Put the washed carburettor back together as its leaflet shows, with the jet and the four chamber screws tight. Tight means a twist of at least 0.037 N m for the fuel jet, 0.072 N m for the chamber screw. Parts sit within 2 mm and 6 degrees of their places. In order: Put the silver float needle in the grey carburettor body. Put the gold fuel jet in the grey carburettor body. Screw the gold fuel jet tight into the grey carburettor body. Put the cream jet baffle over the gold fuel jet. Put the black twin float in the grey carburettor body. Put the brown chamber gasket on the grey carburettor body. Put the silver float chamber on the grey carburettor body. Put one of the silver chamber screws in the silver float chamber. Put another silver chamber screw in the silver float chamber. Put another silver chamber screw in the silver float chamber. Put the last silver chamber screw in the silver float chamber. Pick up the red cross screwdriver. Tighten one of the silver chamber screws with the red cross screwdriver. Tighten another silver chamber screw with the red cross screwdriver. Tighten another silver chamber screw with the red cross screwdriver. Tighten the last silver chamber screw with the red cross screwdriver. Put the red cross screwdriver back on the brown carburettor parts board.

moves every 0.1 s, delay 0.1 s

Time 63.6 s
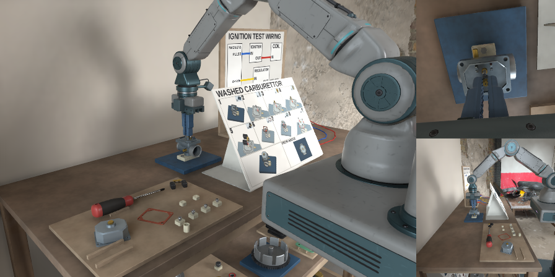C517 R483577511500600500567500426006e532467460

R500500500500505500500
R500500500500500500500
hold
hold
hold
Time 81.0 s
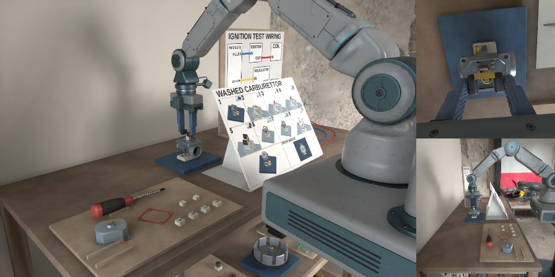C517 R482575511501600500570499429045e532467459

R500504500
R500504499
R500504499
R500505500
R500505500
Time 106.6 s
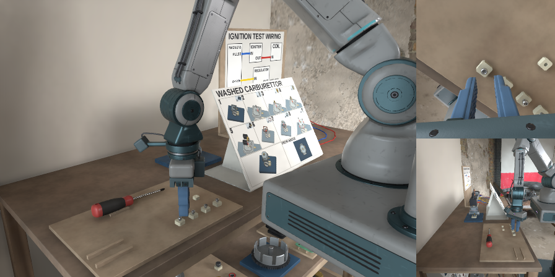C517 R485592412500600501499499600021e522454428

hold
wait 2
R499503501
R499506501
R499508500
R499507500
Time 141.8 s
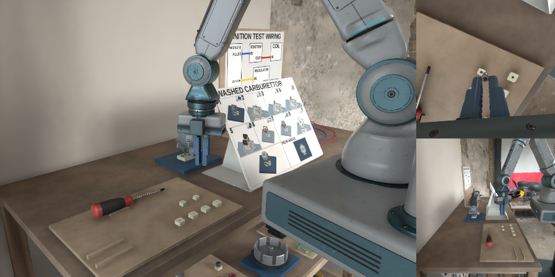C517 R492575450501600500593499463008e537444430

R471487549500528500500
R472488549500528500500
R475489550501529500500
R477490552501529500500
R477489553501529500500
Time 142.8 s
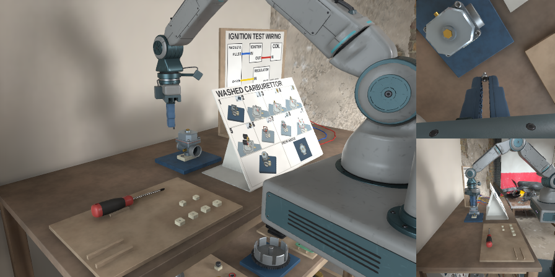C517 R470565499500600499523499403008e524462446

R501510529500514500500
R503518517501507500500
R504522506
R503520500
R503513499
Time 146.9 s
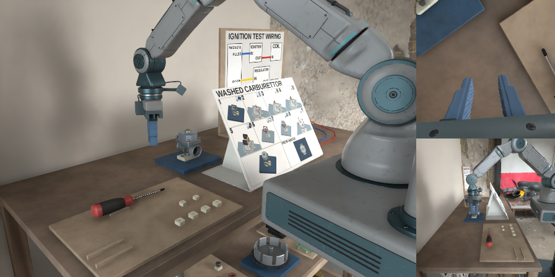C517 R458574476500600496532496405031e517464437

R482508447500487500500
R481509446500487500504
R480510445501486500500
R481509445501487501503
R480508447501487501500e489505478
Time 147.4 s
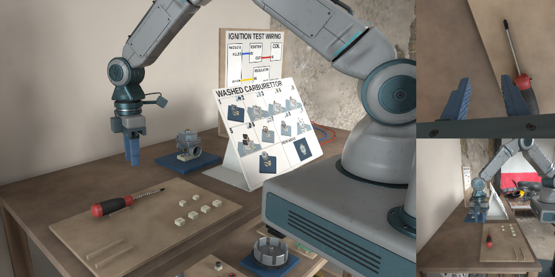C517 R449578449501600498553498415038e511464425

R480507450501487500500e489507479
R482509457501489500500
R487511464501491500500
R493513478500494500500
R497513490500497500505
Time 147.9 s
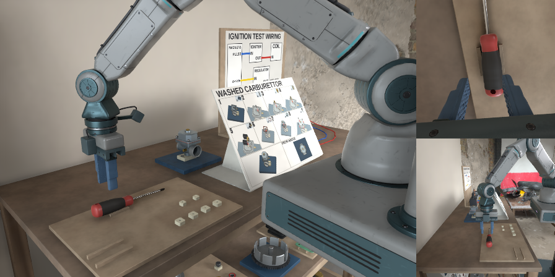C517 R439583424501600500570499429041e505469413

R499508498
R500503500500500501497
hold
hold
hold
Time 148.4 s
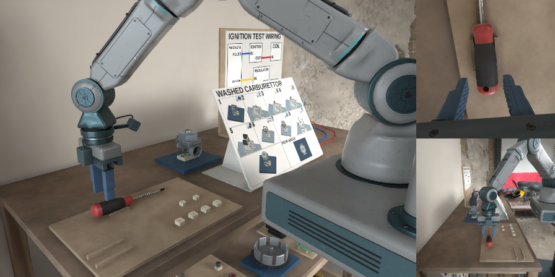C517 R439586423500600500571500430043e504470413

hold
hold
R501505500
R502511500
R501516500
R500517501
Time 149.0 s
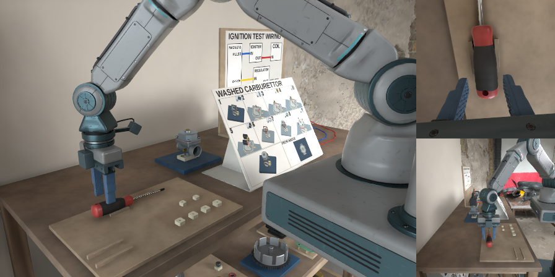C517 R439589423500600500571500430043e504471413

R500515501
R500512501
R499506500
R500503500
hold
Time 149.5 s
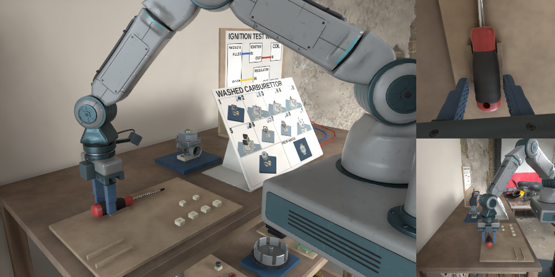C517 R439595423500600500571500430043e501475413

R501500500500500500497
hold
R500499500500500500497
hold
R500500500500500500497
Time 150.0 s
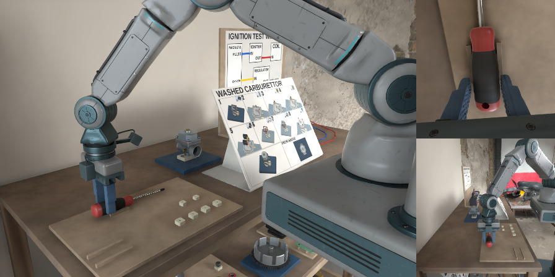C517 R439595423500600500571500430037e501475413

hold
R500500500500500500497
hold
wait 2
R501493498498499502500
R502486496495497504500
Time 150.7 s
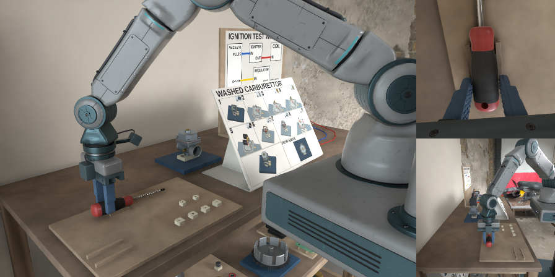C517 R439595423500600500571500430033e501475413

R504478493493495506500
R506475491492493507500
R508479487493491507500
R510484485493488505500
R512483480492483504500
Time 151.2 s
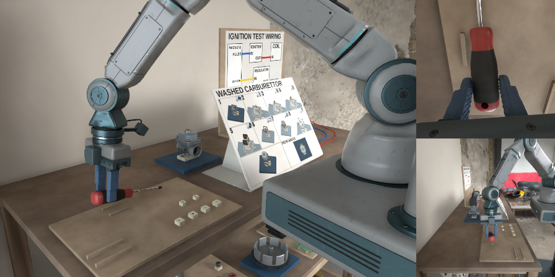C517 R441586419491599489578500437033e509466420

R514479477491479505500
R514479480492480505500
R513483484492483503500
R514484486491481502500e514499527
R517483486489478503500e515501531
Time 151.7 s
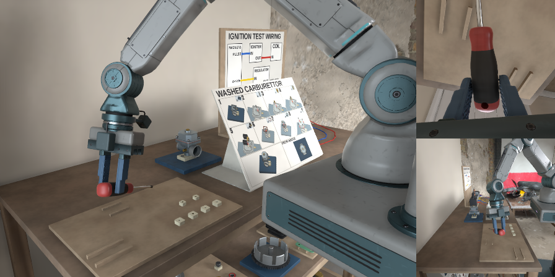C517 R448577410489595472593500464033e517460430

R518484489489478503500
R516487491490481501500
R515487493489479499500
R516485496488476499500
R515487499488475499500
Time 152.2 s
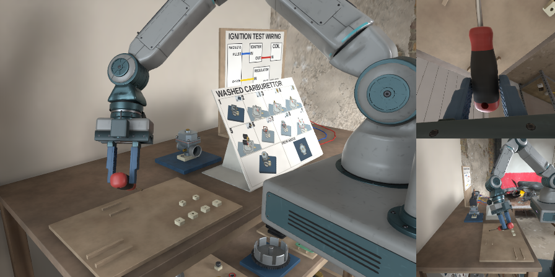C517 R457569404503587451600499505033e523463445

R512490500489477498500
R509492502489477496500
R508491504488475496500
R506493507489475495500
R502495507490477494500
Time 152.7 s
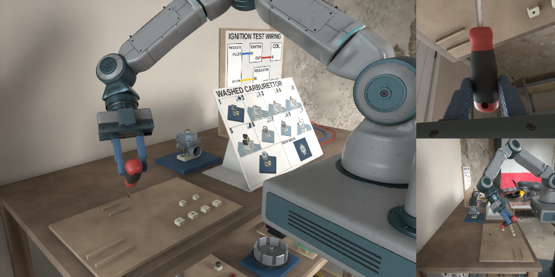C517 R462563405530575441589500546033e517474451

R500498507491478493500
R499500508492480494500
R497503508495487496500
R496505507
R497506505
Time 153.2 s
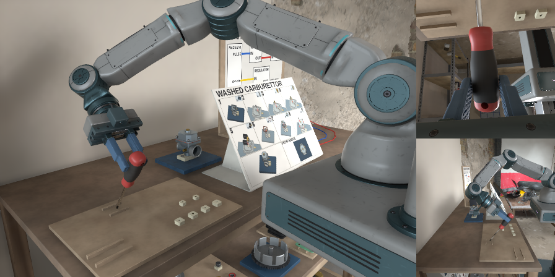C517 R461563409554565446571501571033e509487449

R498507504
hold
hold
R500500501
hold
hold
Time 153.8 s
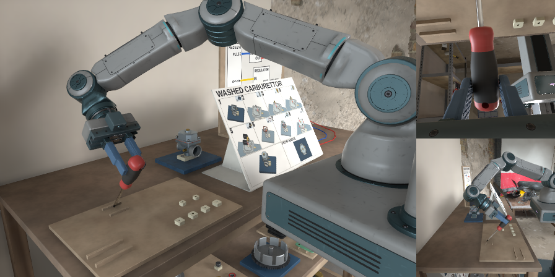C517 R460566411554564446570500571033e507489449

R498498502502500502500
R496496504505500505500
R492493507508500508500e506484498
R490491509510500509500
R489491510511499511497
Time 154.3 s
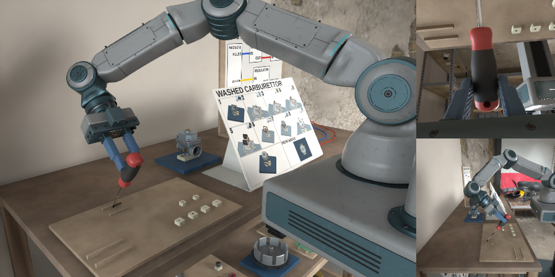C517 R458563413548574452571500571032e509484448

R488491511511499511500
R488492511511500511500
R489493511510500511500
R489495510510500511500
R489496511510500510500
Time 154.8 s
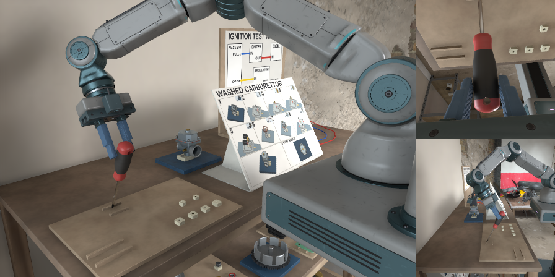C517 R453559418535587466570500571032e513475444

R488497512510500510500
R487497513510500511500
R488499514511500511500
R488500514511500511500
R489502513510500511500
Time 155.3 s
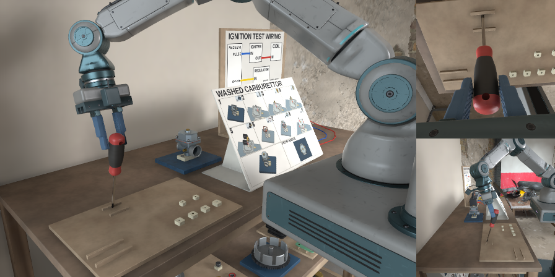C517 R447557423518597483570499571032e516466440

R489503512510500510500
R490504513510500510500
R490505512510500510500
R493508508e502497498
R497511504503500503500e498503502
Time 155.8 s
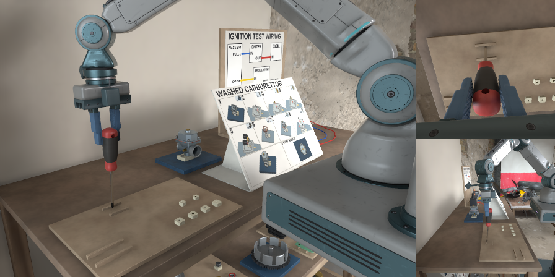C517 R442556429501600499570500571032e520460436

R499515502
R500516501
R501513500
hold
R501508500
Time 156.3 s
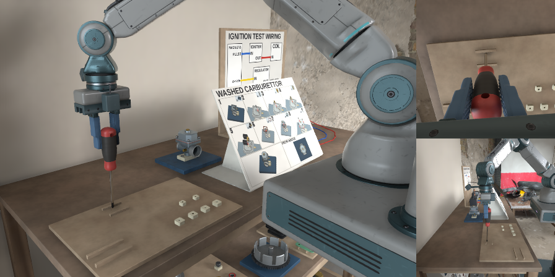C517 R441559430499600501570500571032e520461436

hold
hold
R499507501
R498507502
R497507503
R497507503
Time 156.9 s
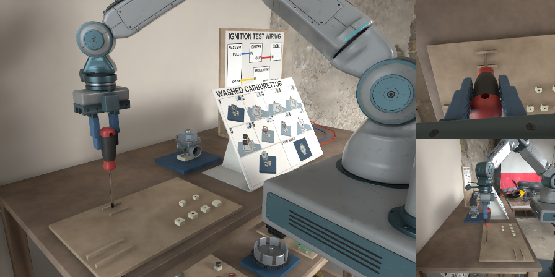C517 R440559431499600501570500571032e519461437

hold
hold
hold
R500506500500500500490
R500506500500500499490
R500506500500500499490
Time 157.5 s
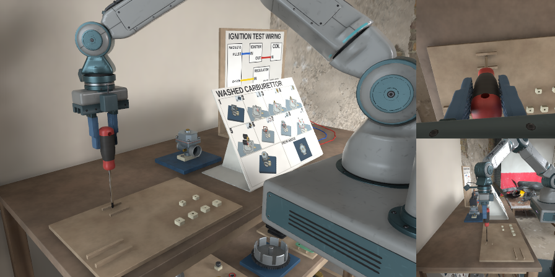C517 R440559431499600501570500571032e519462437

R501505500
R501499501
R501489501
R501471501
R503456502499500500500
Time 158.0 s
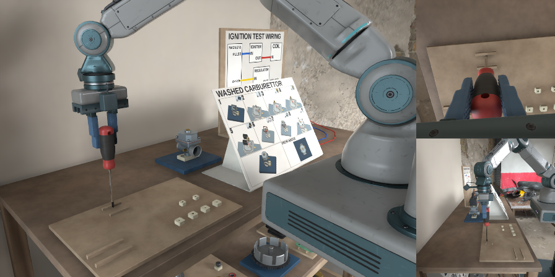C517 R439556431500600501570499571031e520460436

R505452508
R508457515499498499500
R513467523499488499500
R519475530500477500500
R525485538500470500500
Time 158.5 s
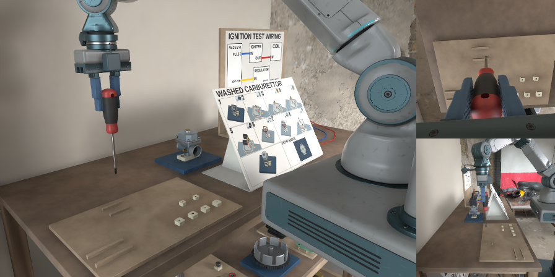C517 R442537437501600500566500575031e527454437

R528490544500468500500e526495524
R529493547500468499500e526498526
R529493549500469500500
R529494548500468500500
R529495547500466500500
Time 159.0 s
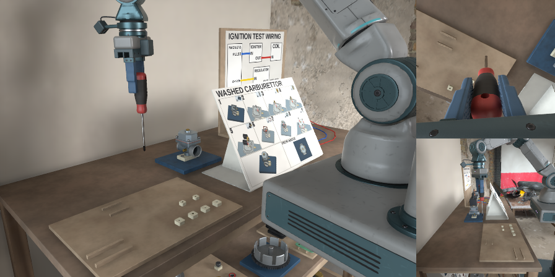C517 R457531461500600500512500599031e543451450

R529496548501464500500
R529497548501463500500
R528497546500468500500
R526497544500474499500e520508521
R525498542500478499500e519509520
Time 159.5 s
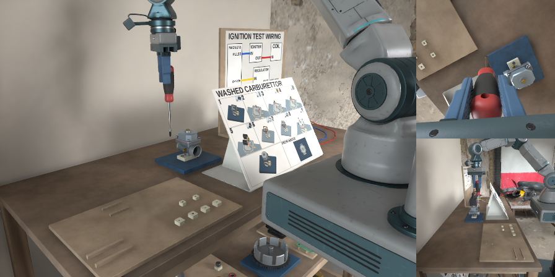C517 R471529485500600500455500589031e554453460

R525499539500478500500
R520503530500482500500
R513508520501487500500
R506513509501493500500
R503513503
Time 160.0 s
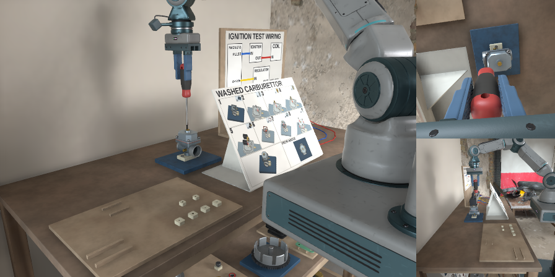C517 R480530500500600501431500572031e560456466

R501509500
hold
hold
hold
hold
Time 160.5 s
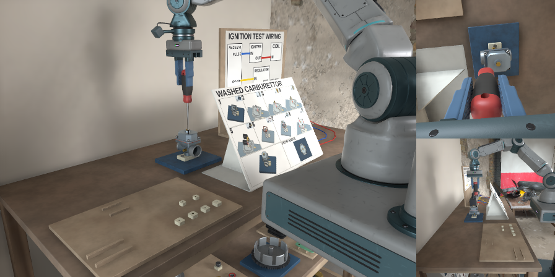C517 R481534501500600501429499571031e560457467

R500502500500498500500
R500505500500496500500
R501508500499495500500
R501509499499495500500
R501510499
R500511499501502500500
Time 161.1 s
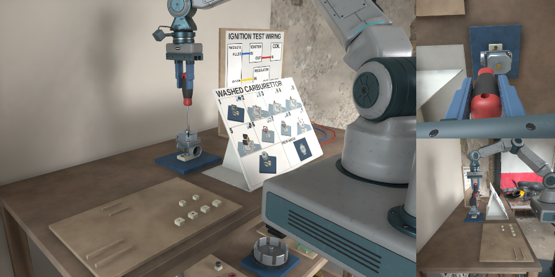C517 R481537500500600500424500566031e561459469

R499509501501522500500
R499505503500543500500
R498506505499556500500e490498493
R499506506499558499500e489499494
R500506505500558499500e489497493
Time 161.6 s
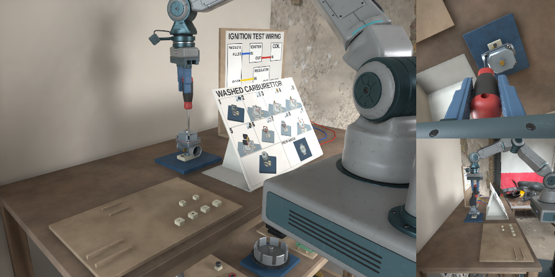C517 R480539502500600500473500596031e557457466

R501506505500559499500
R502506505500559500500
R503506505499559500500
R504506504499558500500
R504506503499558499500
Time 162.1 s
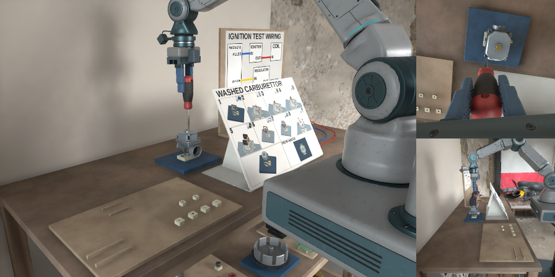C517 R481539504500600500560500580031e553454462

R504506502500558499500e494496491
R505505501500559499500
R505505500500559500500
R505505499500559500500
R504505498500558499500
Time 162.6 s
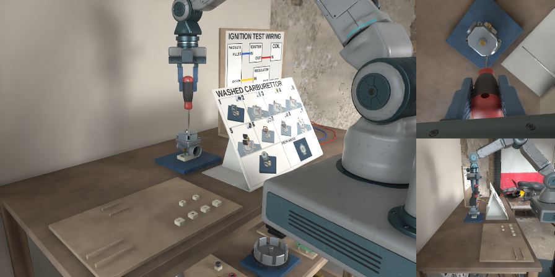C517 R484539505500600499600500492031e550451456

R503505497500558500500
R503505497500558500500
R502505496500559500500e493496488
R501505495500559500500e493496488
R501504495500555500500e493496488
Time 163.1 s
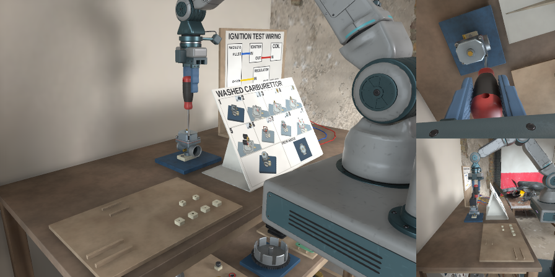C517 R486539503499600499546500411031e547448449

R500498496500536500500
R499493499500511500500
R499492502500479500500
R500495504500454501500
R499499505500441500500
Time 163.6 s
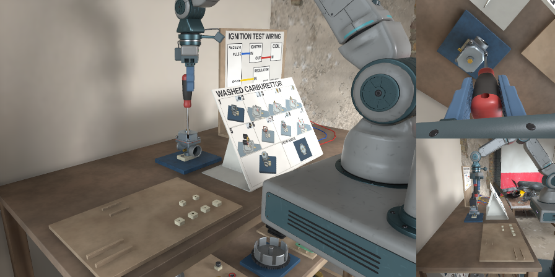C517 R486537502499600500508500400031e546446445

R498500505500438500500
R497500503500438500500
R496500503499438500500e509508517
R495500503500438500500e508509518
R495500502500438500500
